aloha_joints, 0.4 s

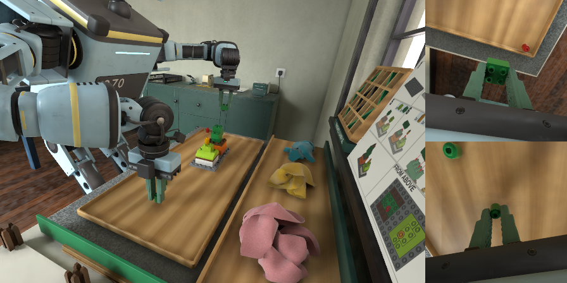R joints 95 58 -81 113 74 -84 -37, 454 -286 35, 0 0 -100, 100 4 0, 14. L joints 125 63 -98 122 92 -87 -29, 427 286 153, 0 0 -100, -100 -4 0, 31. Torso joints 390. Base. Camera 721 -639 373, -32 86 -39, 93 37 7
[2.184, 1.099, -1.704, 2.136, 1.606, -1.516, -0.499, 0.28, 1.653, 1.013, -1.421, 1.969, 1.296, -1.469, -0.654, 0.13, 0.390, 0.000, 0.000, 0.000]

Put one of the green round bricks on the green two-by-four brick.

[2.184, 1.099, -1.704, 2.136, 1.606, -1.516, -0.498, 0.00, 1.695, 1.023, -1.386, 1.991, 1.347, -1.528, -0.653, 0.00, 0.390, 0.000, 0.000, 0.000]
